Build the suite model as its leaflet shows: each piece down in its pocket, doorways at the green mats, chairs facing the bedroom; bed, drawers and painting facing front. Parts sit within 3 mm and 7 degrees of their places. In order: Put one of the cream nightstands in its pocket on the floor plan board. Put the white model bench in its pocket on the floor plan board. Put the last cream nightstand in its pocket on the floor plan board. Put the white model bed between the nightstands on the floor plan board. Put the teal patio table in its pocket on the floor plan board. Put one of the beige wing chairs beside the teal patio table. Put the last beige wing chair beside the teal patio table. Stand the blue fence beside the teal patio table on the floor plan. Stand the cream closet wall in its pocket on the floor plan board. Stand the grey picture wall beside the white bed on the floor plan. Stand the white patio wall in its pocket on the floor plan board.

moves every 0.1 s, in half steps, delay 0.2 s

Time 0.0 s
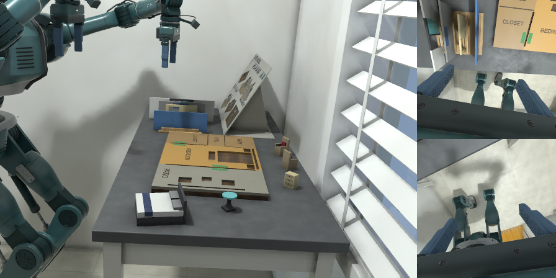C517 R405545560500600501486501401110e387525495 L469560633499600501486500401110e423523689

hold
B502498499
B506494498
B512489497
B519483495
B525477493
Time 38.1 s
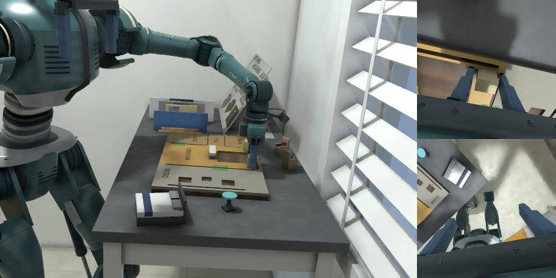C517 R445531461500600501451501413110e404511407 L539617552499600501499501400043e501543613

L500472500
L499452498
L495434492
L483430480500498500540
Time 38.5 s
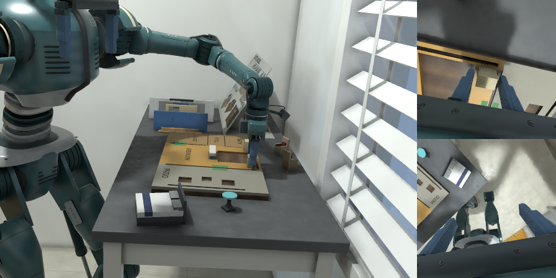C517 R445531461500600501451501413110e404511407 L539613552499600501499501400042e501542614

L466436458500496500540e508476490
L450452437500496500540
L441472426500494500540
L435486421500494500540
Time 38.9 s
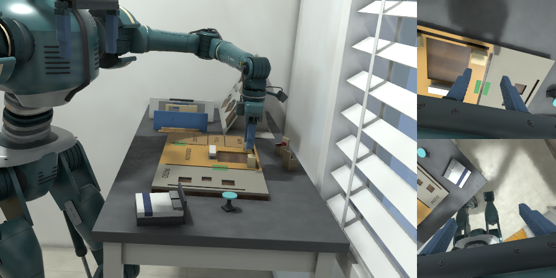C517 R445531461500600501451501413110e404511407 L533599545499600500501500400056e501538614

L435494421501494502540
L435498421501494502500
L435502421500492500500
L435500421500492500500e518500432
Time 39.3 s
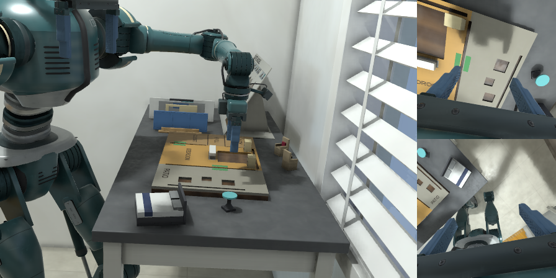C517 R445531461500600501451501413110e404511407 L520596528499600501505501400092e506537603

L435500421498492501500e515498426
L435500421498492501500
L435500421500494500500
L435498421500494500500
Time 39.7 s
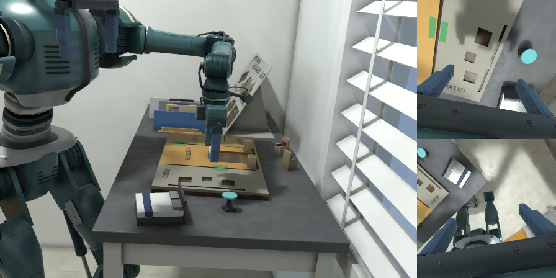C517 R445531461500600501451501413110e404511407 L506596511499600501511501401110e510538588

L434500419500494500500
L438500421500494500500
L441502426498494501500
L447508436497496499500
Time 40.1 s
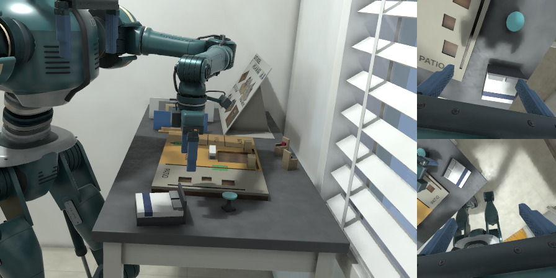C517 R445531461500600501451501413110e404511407 L492596493500600502516502401110e511539568

L455518448499496498500
L468528461
L484534479
L496532493498500501500
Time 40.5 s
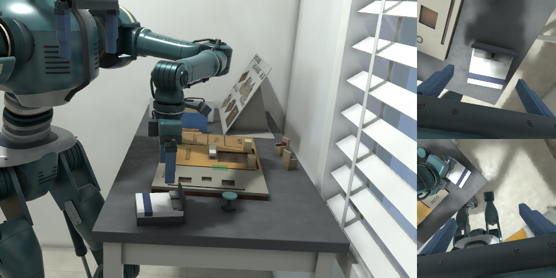C517 R445531461500600501451501413110e404511407 L481599481500600501520501402110e507541552

L500518500
hold
hold
L500514500
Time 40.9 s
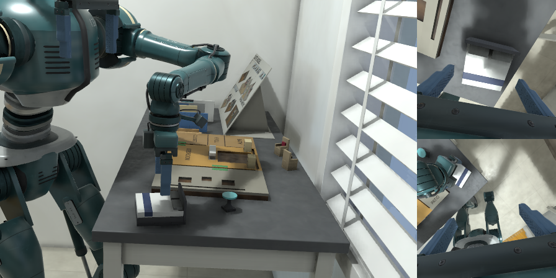C517 R445531461500600501451501413110e404511407 L480604479500600501520501402110e506544549

L502530499
L500544500
L500550500
L500550500
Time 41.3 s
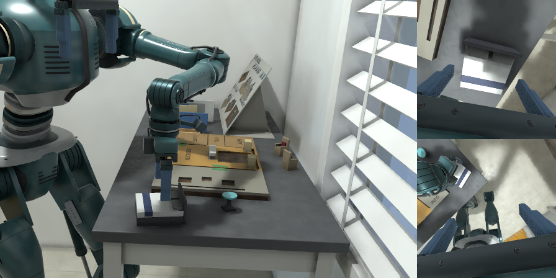C517 R445531461500600501451501413110e404511407 L480608479500600501520501402110e505545549

L500546500
L500536500
L500528500
L500514500
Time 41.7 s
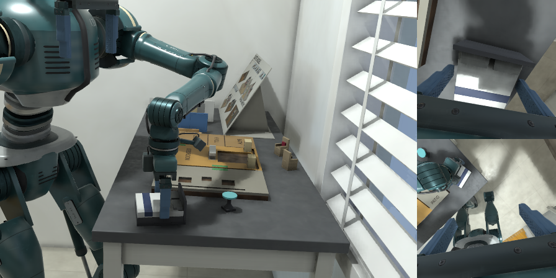C517 R445531461500600501451501413110e404511407 L480619479500600501520501402110e504551549

L498506501
hold
L500500500500500500479
hold
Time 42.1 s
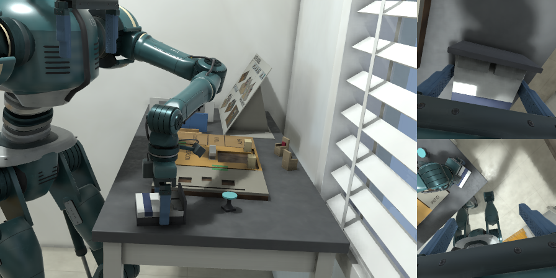C517 R445531461500600501451501413110e404511407 L480621479500600501520501402110e504553549

hold
hold
hold
hold
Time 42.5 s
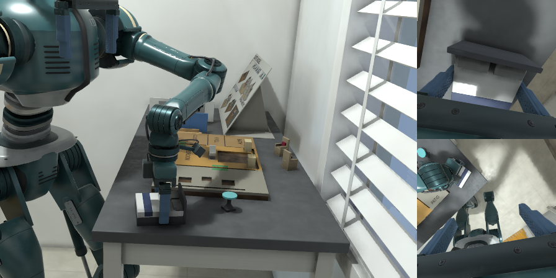C517 R445531461500600501451501413110e404511407 L480621479500600501520501402100e504553549

L500480500
L500456500
L499432503500502500500
L502416511
L506408527500502500500
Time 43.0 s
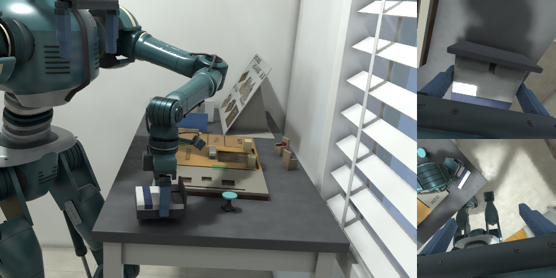C517 R445531461500600501451501413110e404511407 L480615479500600501519501402100e504550549

L509412547500504500500
L515430571502504499500
L517450589502504499500
L517474601502506499500
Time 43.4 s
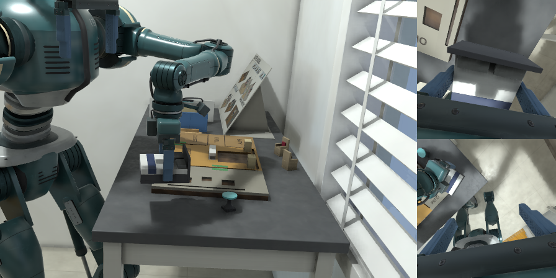C517 R445531461500600501451501413110e404511407 L481597486500600500517500401100e508541555

L520490606499506498500
L523498609502506499500
L524500608502506499500
L531502604502506499500
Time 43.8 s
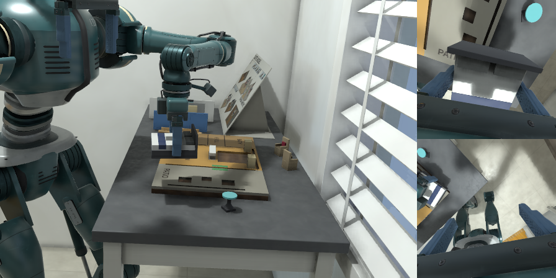C517 R445531461501600501451501413110e404511407 L485591508502600500513499401100e511537575

L539502601502506499500
L549500599502506499500e461488618
L558500594502506499500
L564500585502506499500
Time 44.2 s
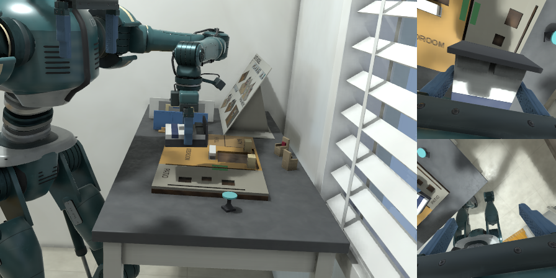C517 R445531461500600501451501413110e404511407 L492592530502600500508500400100e507537601

L571500581501504497500
L576500577501504497500
L579502575501506497500
L580510572
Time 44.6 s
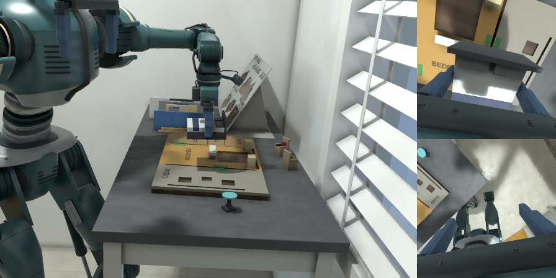C517 R445531461500600501451501413110e404511407 L507592549503600500505500400100e497535621

L576520570502504499500
L565540560502504499500
L552556547501504497500
L534566531
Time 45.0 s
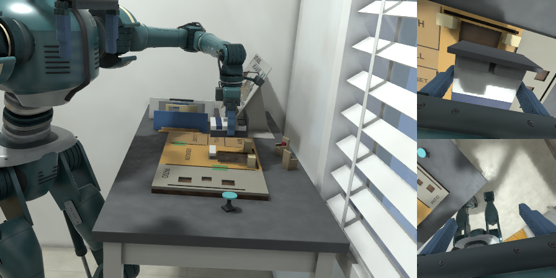C517 R445531461501600501451501413110e404511407 L523595564504600500501500400100e489535631

L517564515
L505554504500502500500
L501542502
L500522500
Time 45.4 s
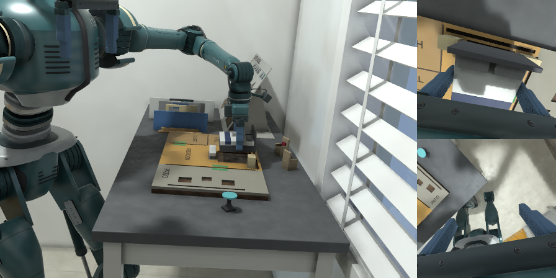C517 R445531461500600501451501413110e404511407 L529609570504600500499500400100e487537632

hold
L499500498
hold
hold
L500502500499500498500
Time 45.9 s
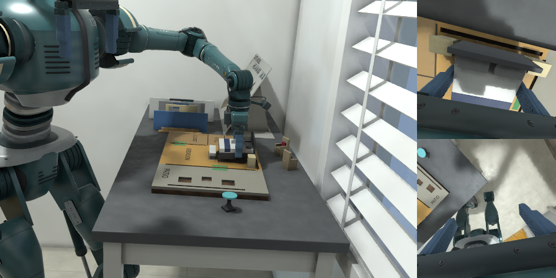C517 R445531461500600501451501413110e404511407 L529613570504600500499500400100e488539631

L500504500
L500506500502500499500
L500508500
L500508500
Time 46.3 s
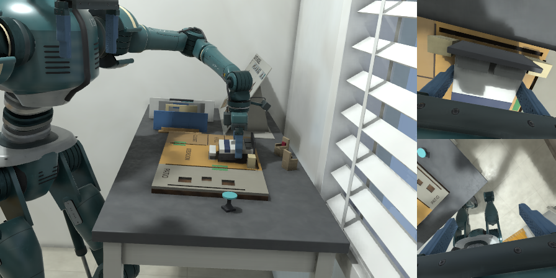C517 R445531461500600501451501413110e404511407 L529614570505600500499500400100e488539631

L499508498
L497504499
L496502500
L496502500499500503500
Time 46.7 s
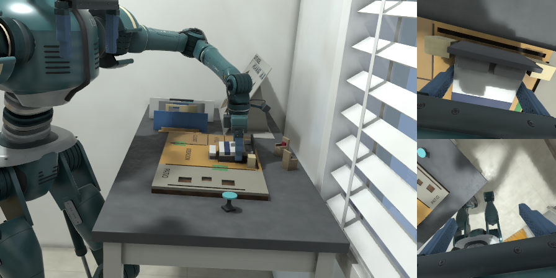C517 R445531461500600501451501413110e404511407 L529616570505600501499501400100e488539631

L499502498499500506500
L502504499500500507500
L502504499500500507500
L500504500
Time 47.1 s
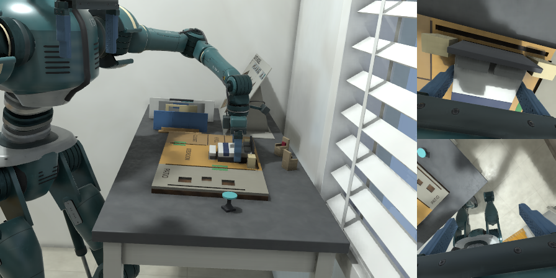C517 R445531461500600501451501413110e404511407 L529617570503600500499500400100e488539631

L500504500
Le503494498
hold
hold
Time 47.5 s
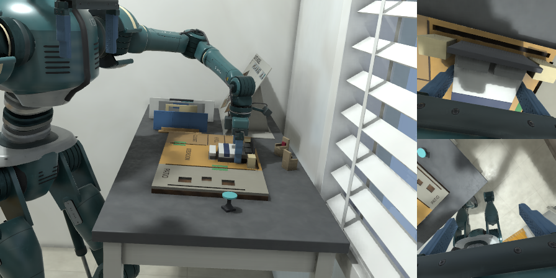C517 R445531461501600501451501413110e404511407 L529618570500600500499500400100e489540630

hold
L500500500500500500500
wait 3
L500500500500500500514
hold
